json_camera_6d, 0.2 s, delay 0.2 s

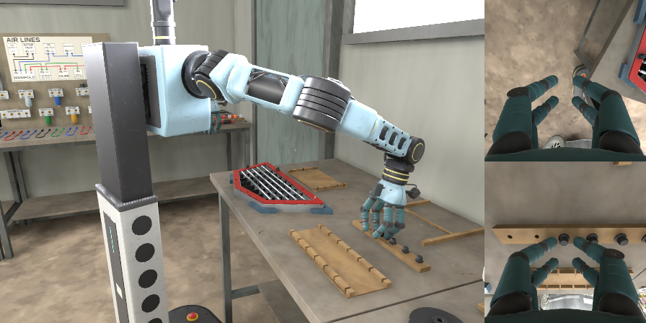R 347 177 883, -23 95 21, 31 27 -91, 22, tips 18 -19 131, 19 19 131, -19 19 131, -19 -19 131. L -137 -138 1511, 2 96 29, 62 22 -76, 20, tips 19 18 131, 19 -18 131, -19 -18 131, -19 18 131. Base. Camera 467, -2 -96 -29
{"right": {"position": [0.347, 0.177, 0.883], "rotation": [0.923, 0.144, 0.358, 0.311, 0.272, -0.911], "gripper": 0.022, "thumb": [0.018, -0.019, 0.131], "index": [0.019, 0.019, 0.131], "middle": [-0.019, 0.019, 0.131], "ring": [-0.019, -0.019, 0.131]}, "left": {"position": [-0.137, -0.138, 1.511], "rotation": [0.788, -0.191, 0.586, 0.616, 0.217, -0.758], "gripper": 0.020, "thumb": [0.019, 0.018, 0.131], "index": [0.019, -0.018, 0.131], "middle": [-0.019, -0.018, 0.131], "ring": [-0.019, 0.018, 0.131]}, "base": [0.000, 0.000, 0.000]}

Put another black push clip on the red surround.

{"right": {"position": [0.347, 0.177, 0.885], "rotation": [0.923, 0.143, 0.358, 0.311, 0.272, -0.911], "gripper": 0.022, "thumb": [0.018, -0.019, 0.131], "index": [0.019, 0.019, 0.131], "middle": [-0.019, 0.019, 0.131], "ring": [-0.019, -0.019, 0.131]}, "left": {"position": [-0.137, -0.138, 1.511], "rotation": [0.788, -0.191, 0.586, 0.616, 0.216, -0.758], "gripper": 0.020, "thumb": [0.018, 0.019, 0.131], "index": [0.019, -0.019, 0.131], "middle": [-0.019, -0.018, 0.131], "ring": [-0.019, 0.019, 0.131]}, "base": [0.000, 0.000, 0.000]}
